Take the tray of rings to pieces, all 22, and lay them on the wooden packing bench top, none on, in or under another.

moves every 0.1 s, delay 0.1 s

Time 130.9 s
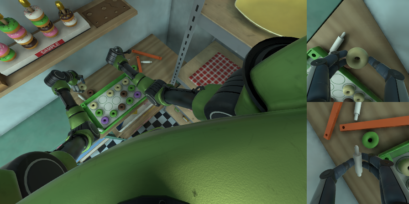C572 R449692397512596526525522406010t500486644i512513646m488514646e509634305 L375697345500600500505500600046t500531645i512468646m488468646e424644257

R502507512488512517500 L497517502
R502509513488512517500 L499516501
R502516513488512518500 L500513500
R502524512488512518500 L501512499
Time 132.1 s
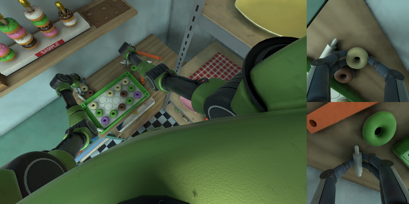C572 R449707404478598501495500400010t500486644i512513646m488514646e509624320 L373708347500600500505500600046t500531645i512468646m488468646e423643259

hold
hold
hold
R502498499i500478489m500478489
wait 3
R502498499t500518492i500483493m500483493 L501498499t500492498i500506499m500507499
R502497499t500506498i500494498m500494498 L501497499t500497500i500502500m500502500
R502496499t500499500i500501500m500501500 L501496499t500501500i500499500m500499500
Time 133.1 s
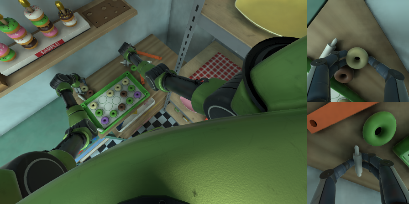C572 R449707404478598501495500400010t500486644i512513646m488514646e509624320 L373708347500600500505500600046t500531645i512468646m488468646e423643259

R501493498t500498500i500502500m500502500 L501495499t500502500i500498500m500498500
R500479496498502500500t500498500i500503500m500503500 L501493499t500503500i500497500m500497500
R499466490495504500500t500497500i500504500m500504500 L501491499t500504500i500496500m500496500
R497465474491509500500t500490500i500511500m500509500 L501488500t500512500i500488500m500489500
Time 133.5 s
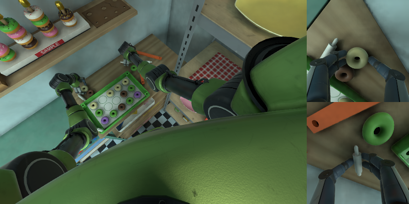C572 R449705404478598501494500400016t500483645i512515647m488516646e510625319 L373707347499600500505500600051t500534645i512466647m488466647e423643258

R495474457486513499500t500491500 L501485499t500517500i500484500m500484500
R493486447483515499500 L502483499500501500500
R492493445481517498500t500498501m500503500 L502482497500502500500
R493498448481517498500 L504482494500503500500
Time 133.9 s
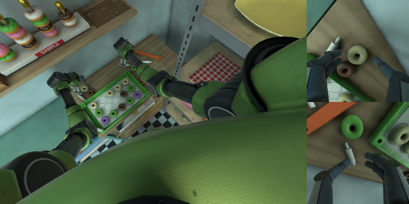C572 R447696393478597491482487402034t500474645i512525647m488524646e511630314 L373702347500600500505500600080t500549645i512452647m488452647e423643258

R493499451481517498500 L507484491500504500500
R494500455481517499500 L510487488500505500500t500501500
R495499458480517499500 L512491485500505500500
R495499461480517499500 L513495483500505500500
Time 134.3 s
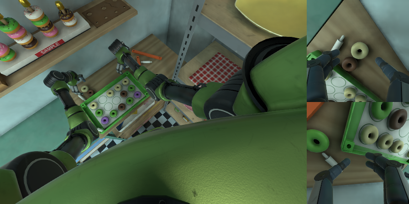C572 R444695376476594476463468413035t500473646i512526647m488526646e509631310 L375697344499600500509500600085t500551645i512449647m488449647e424644256

R496499464480517498500t500499500 L513497483500505500500
R496500466481517498500 L513499483499505500500
R496499467481517498500 L513499483499505500500
R496500468481517499500 L514499482500505499500
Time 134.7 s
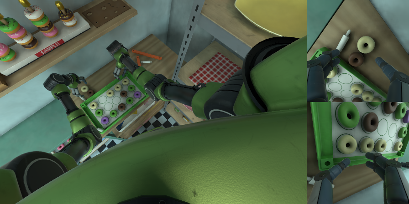C572 R442695364471587461447451431036t500473646i512526647m488526646e508631310 L378696339499600500515500599086t500552645i512449647m488449647e427647252

R497499469481517499500 L514499482500505499500
R498499470481517499500 L514499482500505500500
R498499470481517499500 L514499483500504500500
R498500471481517498500 L514499483500505500500
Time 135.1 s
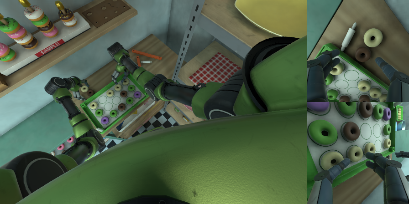C572 R441695353464578449435440454036t500473646i512526647m488526646e508631310 L383696334500600500521500598086t500552645i512449647m488449647e431649247

R497500471481517498500 L513499483500505500500
R498500471481517499500 L513499483500505500500
R498500471481517499500 L513500482500505500500
R498500471481517499500 L513499482500505500500
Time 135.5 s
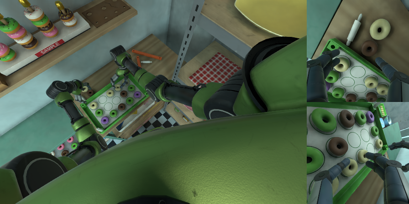C572 R439695344454567442427434482036t500473646i512526647m488526646e510632309 L387696328500600500526500597086t500552645i512449647m488449647e434651242

R498499471482517499500 L514499482499505500500
R498500470482517499500 L514499483499505500500
R497500470481517499500 L514500483500505500500
R497500469481517499500 L513499483500505500500
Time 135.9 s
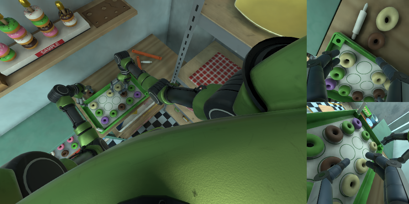C572 R438695334443556439425435510036t500473646i512526647m488526646e513636306 L391696322500600500532500595086t500552645i512449647m488449647e438652237

R497500469481517499500 L513499482500504500500
R498500468481517499500 L513499483500504500500
R498500467481517499500 L514500482500505499500
R498500466481517499500 L513499483500505500500
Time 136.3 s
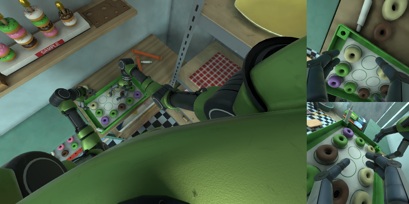C572 R436695324432544441429441538036t500472646i512526647m488526646e518640301 L395696317500600500536500593086t500552645i512449647m488449647e441653232

R497500465481517499500 L513499482500505500500
R497500463481517499500 L513499483500505500500
R496500462481517499500 L513500482500505500500
R496499459482517499500 L513499483499505500500
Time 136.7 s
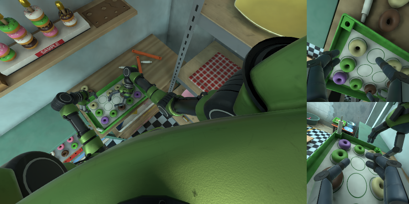C571 R435695313422533447438453563036t500472646i512526647m488526646e525646292 L399696311500600500542500591086t500552645i512449647m488449647e445653228

R495499457482517500500 L513500482499505500500
R495499453481517500500 L513499483500505500500
R494500449481517500500 L513500484500505499500
R494499445481518499500 L512499485500505500500
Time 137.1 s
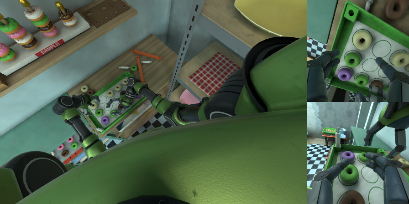C571 R432695299413524458452469582036t500472646i512526647m488526646e533651281 L403696306500600500547500588086t500552645i512449647m488449647e448653223

R493499441481518499500 L511499487500505500500
R493499440481517499500 L509499488500505500500
R493499443482516500500 L508499490500504500500
R496500460487512500500 L505500493
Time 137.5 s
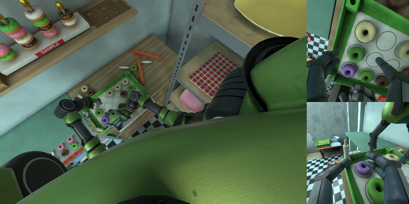C571 R429694281406518472469489595036t500472646i512526647m488526646e545653269 L406696302500600500552500585086t500552645i512449647m488449647e451653220

L503500497500502500500
L501500499
hold
hold
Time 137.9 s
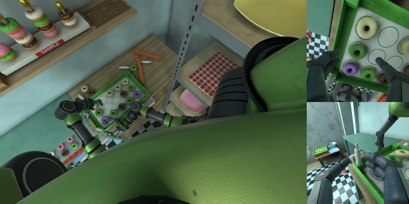C571 R428694272403516480480500598036t500472646i512526647m488526646e551653266 L408696300500600500554500584086t500552645i512449647m488449647e452653219

hold
hold
hold
R500500499
hold
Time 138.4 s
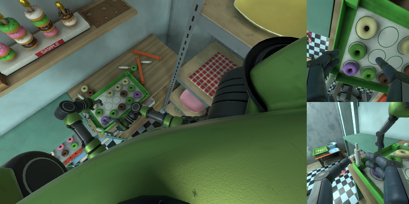C571 R428694272403516480480500598036t500472646i512526647m488526646e551653266 L408696300500600500555500584086t500552645i512449647m488449647e452653219

hold
hold
R490502497t500505500i500496500m500496500 L501511499t500495500i500504500m500504500
R480505495501500500500t500506500i500495500 L501521498t500487500i500512500m500512500
R474506494t500506500i500495500m500496500 L501528498i500512500m500512500
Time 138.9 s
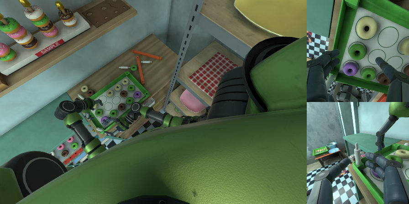C571 R427695272403516480480500598035t500473646i512525647m488525646e550653266 L408697300500600500555500584084t500551645i512450647m488450647e452653219

R477506495t500506500i500495500m500496500 L500525498500500500500t500488500i500512500m500512500
R484504496t500506500i500495500m500496500 L500518499t500489500i500512500m500512500
Rt500506500i500495500m500496500 L501510499t500493499i500505499m500505499
R497501498t500506500i500495500m500496500 Lt500498500i500502500m500502500
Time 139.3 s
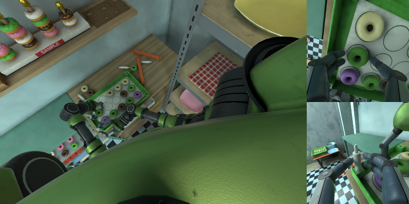C571 R419697270403516480480500598021t500481646i512519647m488520646e543653269 L408705300500600500554500584055t500536645i512464647m488464647e453653218

Rt500500499i500495500m500496500 Lt500497500i500503500m500503500
Rt500499499i500495500m500496500 Lt500487498i500510499m500511499
R500499500i500500499m500496500 Lt500477493i500518496m500518496
Rm500495500 Lt500476492i500519495m500519495
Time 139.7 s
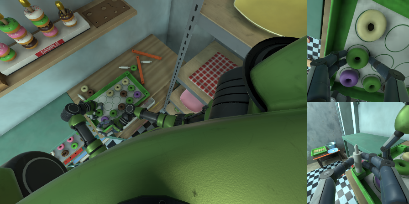C571 R418697270403516480480500598016t500483645i512515647m488516646e542653269 L407706300500600500554500584047t500532645i512468646m488468646e452653218

Rt500505498i500495498m500497499 Lt500479494i500517496m500518496
Rt500516494i500486496m500490496 Lt500483496i500515497m500515497
Rt500525488i500479492m500482492 Lt500486497i500513498m500513498
Rt500526486i500478490m500480490 L501501499t500488497i500511498m500511498
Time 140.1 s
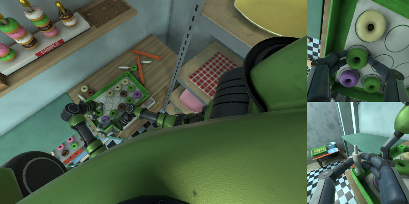C571 R418697270403516480480500598013t500483645i512514646m488514646e542653269 L408706300500600500554500584045t500530645i512469646m488468646e453653218

Ri500478490m500479490 L501504499t500489498i500510498
R501495500t500525487 L501505499
R501489500 L501505499t500490498i500509498m500510498
R501481500
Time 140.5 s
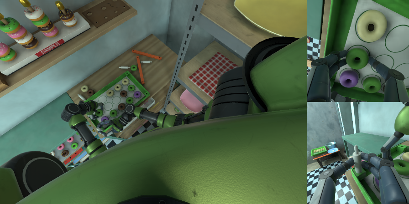C571 R418697270403516480480500598011t500485644i512513646m488514646e542653269 L408707300500600500554500584046t500531645i512469646m488468646e452653218

R502476500499501498500
R507474506497503495500
R516473516494507489500 Lt500488498i500510499m500511499
R526478528492510485500
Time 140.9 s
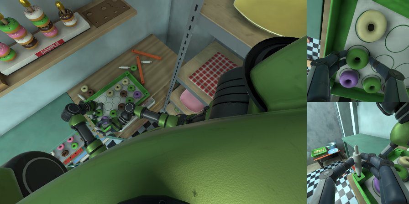C571 R419689271404519481481502598011t500485644i512513646m488514646e545653268 L407707300500600500554500584046t500531645i512469646m488468646e452653219

R534488537491512482500 L501502499t500488497
R537497542491512481500 L501496499m500511498
R538502543491512481500 L501486499
R536503542491512481500 L503474507i500510498
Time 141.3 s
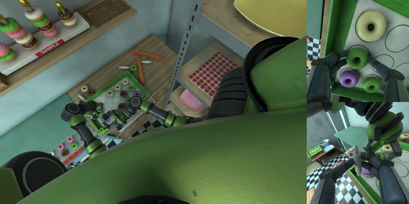C571 R430685283408537491496514599011t500485644i512513646m488514646e554653264 L407706300500600500554500584046t500531645i512468647m488468646e452653218

R535503539491512481500 L506464519500501500500
R533503537491513481500t500524488i500477489 L512466535500503500500t500489498m500510498
R532503536491513481500 L516478551500505500500
R531503535491513481500 L519490558500505500500i500509498
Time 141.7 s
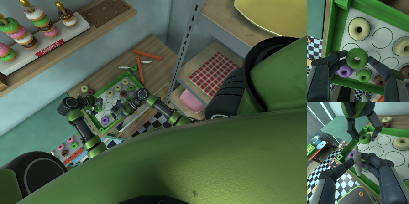C571 R441687297417556498513523596011t500485644i512513646m488514646e557653261 L410696307500600500556500583046t500531645i512469647m488468646e450653222

R530503535491512481500 L519497558500505500500t500489498
R529503535491512481500 L517498553500505499500
R529503534491512481500 L516499549500505499500
R529502533491512481500 L516499548501505500500
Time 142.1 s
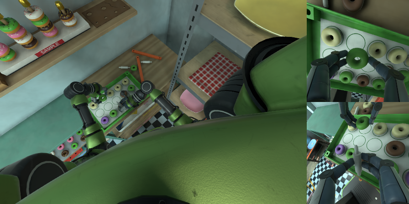C571 R452689308431572501532529590011t500485644i512513646m488514646e555653260 L415695326500600499561501579046t500531645i512469646m488468646e443653234

R529502533491512480500 L516499548501504500500
R529503533491512480500 L516499548501504500500
R529503534491513480500 L515499548501504500500
R529503535491513481500 L515499547501505500500
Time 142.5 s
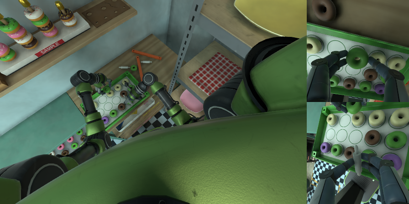C571 R461690320449586501550529582011t500485644i512513646m488514646e551653264 L420695342500600499565501576046t500531645i512469646m488468646e439650247

R530503536491512481500 L515499547501505500500
R531504537491512481500 L516499547501505500500
R532503538492512480500 L516499547501504500500
R534504540491512480500 L516499547501504500500
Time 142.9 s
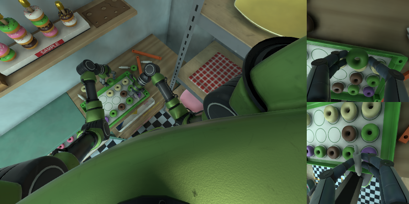C572 R472692332468595497567524570011t500485644i512513646m488514646e546653271 L425695358500600499569501572046t500531645i512469646m488468646e437645260

R535504542491512480500 L515498547501504500500
R537505544491512481500 L514502546501504500500
R539505546492512481500 L514509544501504500500
R536512543492512480500 L512518534500504500500
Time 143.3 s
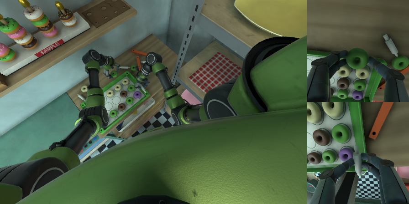C572 R484694346489599490580515558011t500485644i512513646m488514646e541652282 L430696374500600499572500569046t500531645i512469646m488468646e436637275

R530525537491512480500 L508525521
R521534525493510484500 L504527509
R512535513496506490500 L501525502501500500500
R505527504 L500518499
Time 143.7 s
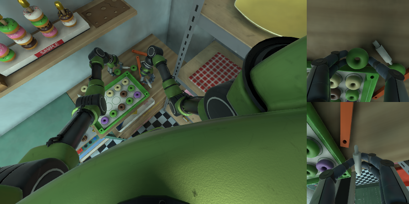C572 R494702357508598480588503547011t500485644i512513646m488514646e538648294 L433704381500600499574501567046t500531645i512469646m488468646e435629286

Rt500523489i500476488
hold
hold
R500500499
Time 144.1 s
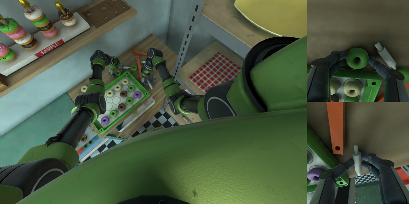C572 R495707358510597480589501546011t500485644i512513646m488514646e537647297 L433708381500600499574500567046t500531645i512469646m488468646e435627288

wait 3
L500498498
hold
hold
L500499498
hold
hold
Rt500512496i500487495m500489496 L500498498t500495499i500504499m500505499
R500498499t500499500i500499500m500499500 Lt500501500i500501500m500501500
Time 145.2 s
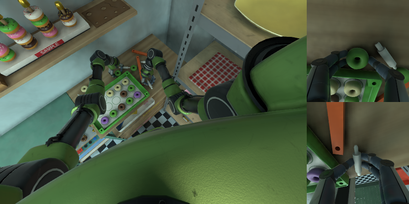C572 R495707358510598480589501546011t500485644i512513646m488514646e537647296 L433708381500600500574500567046t500531645i512469646m488468646e435628287

R500497499t500499500i500501500m500501500 L500496499t500502500i500499500m500498500
R500494499t500498499i500503500m500503500 L500493499t500502500i500497500m500497500
R499484499t500498500i500504500m500504500 L499480497t500503500i500496500m500496500
R497475498501502500500t500492500i500510500m500510500 L496468492t500508500i500492500m500492500
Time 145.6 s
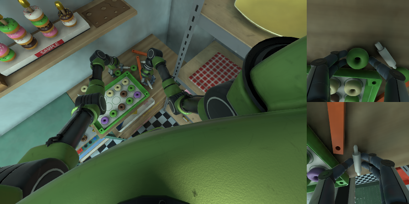C572 R494707358510598480589501546016t500482645i512515647m488515646e537647296 L432707381500600500574500567050t500534645i512467647m488466646e435628287

R486470496502505500500t500483501i500518500m500517500 L488466477500498500500t500516500i500485500m500485500
R472472494503509500500t500476501i500524500m500523500 L479474460500496500500t500516500i500485500m500486500
R459480492504511501500t500473500i500527500m500526500 L472486446500494500500t500511500i500489500m500490500
R451489491505513501500t500481500i500520500m500520500 L468494440500493500500
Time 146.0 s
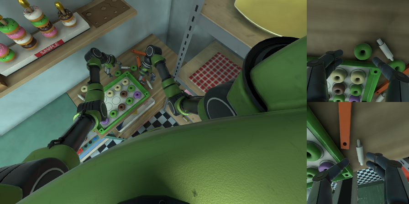C572 R491699357509598482591500542047t500467646i512531647m488531647e536648295 L429697375500600500573500569076t500547645i512454647m488454647e435635278

R447496490506513501500 L467499438500493500500
R446499490506513501500 L467500438499493500500
R445500491506513502500 L467500438499494500500
R446500491506513502500 L467500438499494500500
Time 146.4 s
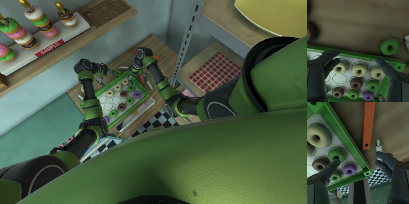C572 R474696355506599486596498528084t500448646i512550647m488550647e533647293 L419696356500600501567499574085t500552645i512449647m488450647e435645261

R446499491506513502500m500501500 L467500438500494500500
R446499491506513502500 L468500438500493500500
R446499490506513502500 L468500438500493500500
R447500490506513502500 L468500439499493500500
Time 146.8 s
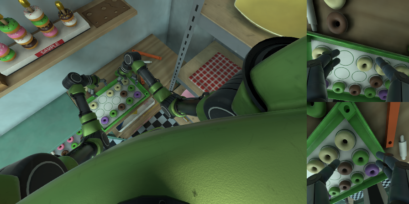C572 R456696352503600492599498513085t500448646i512550647m488551647e527646293 L408696336500600501562499579086t500552645i512449647m488449647e437650245

R452500491506513502500 L471500443499494500500
R459499493505512502500 L475499451499495500500
R473499495504508502500 L484499467
L492499483
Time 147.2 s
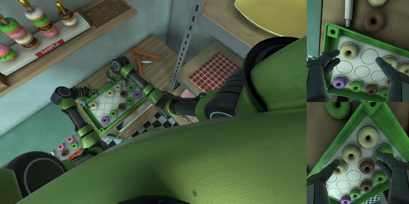C571 R439696350501600498600499498085t500448646i512551647m488551647e521645292 L398696317501600501556499583086t500552645i512449647m488449647e440653234

hold
hold
hold
hold
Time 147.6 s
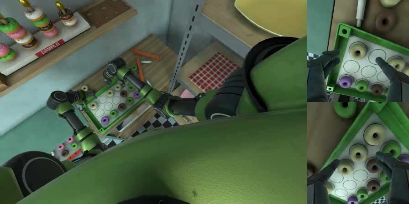C571 R436696349500600500600500495085t500448646i512551647m488551647e519644292 L395696313501600501555499584086t500552645i512449647m488449647e441653232

hold
hold
L501500500
hold
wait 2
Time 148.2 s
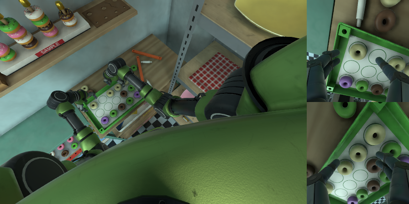C571 R436696349500600500600500495085t500448646i512550647m488551647e519644292 L396696313501600500555499584086t500552645i512449647m488449647e441653232

R502511500500501499500t500504500i500496500m500496500 L502510500500500501500t500495500i500504500m500504500
R502522500t500512500i500488500m500488500 L502521500t500488500i500512500m500512500
R502528500 L503528500t500488500m500512500
R502525500t500512500i500488500m500488500 L502525499t500488500i500512500m500512500
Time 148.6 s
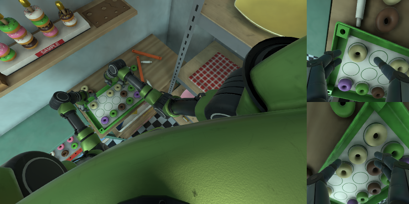C571 R436701349501600500600499494072t500455646i512544647m488544647e519644292 L396700313500600500555500584072t500545645i512456647m488456647e441653232

R502517499t500512500i500488500m500488500 L501517499t500488500i500512500m500512500
R502510499t500512500i500488500m500488500 L501509499t500489500i500512500m500511500
Rt500504499i500497499m500497499 Lt500496500i500503500m500503500
Rt500506498i500495499m500495499 Lt500494499i500504499m500504499
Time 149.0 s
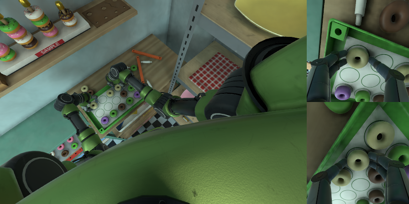C571 R436706349501600500600499494047t500467646i512531647m488532647e519644292 L396706313500600500555500584048t500533646i512468647m488468647e441653232

Rt500509498i500494499m500493499 Lt500492498i500506499m500506499
Ri500494499m500493499
Ri500494499m500493499 Lt500491498i500507499m500508499
hold
R501495500 L501495499
R501486500 L501486500
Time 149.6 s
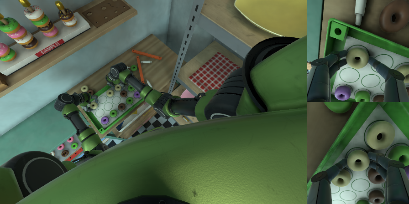C571 R436706349501600500600499494046t500468645i512531646m488532646e519644292 L396706313500600500555500584047t500532645i512468647m488468647e441653232

R505475503500502500500 L503475506500499501500
R512467509500504499500 L507466517500497501500
R523469519500509500500 L512468533500493500500
R534478529500515500500 L517478550500490500500
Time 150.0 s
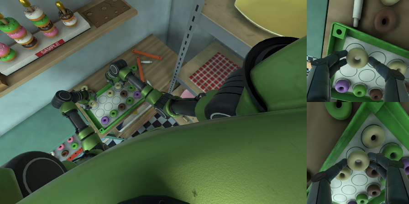C571 R438699351501600500600499491046t500468645i512531646m488532646e520644292 L397699316499600500553500585047t500532645i512468647m488468647e441653233

R543489537500519500500 L520489561500487500500
R547496541500521500500 L522496566500487500500
R548499542500521500500 L523498567501487500500
R548500541500521500500 L523499566501487500500
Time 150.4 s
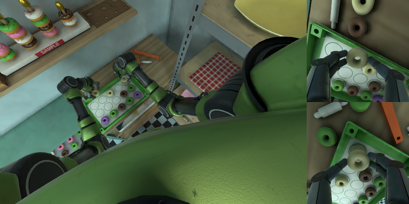C572 R451695363501600499596499471046t500468645i512531646m488532646e524646293 L403695336499600499541501591046t500532645i512468647m488468647e437651243

R547499540501521500500 L522499565501487500500
R547499540501521500500 L522499565501486500500
R547499541501521500500 L522499565501486500500
R548500541500520500500 L522499566501487500500
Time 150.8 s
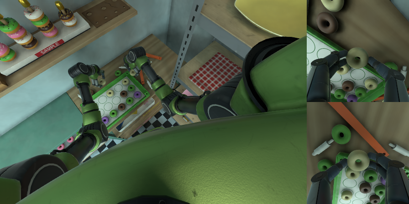C572 R467695377500600499586500449046t500468645i512531646m488532646e529646295 L410695358500600499527501596046t500532645i512468647m488468647e435646258

R545500539500520500500 L521500566501487501500
R541502535501521499500 L521500565501486501500
R534510529501517499500 L519508558501487501500
R526523521501511499500 L515521546501491500500
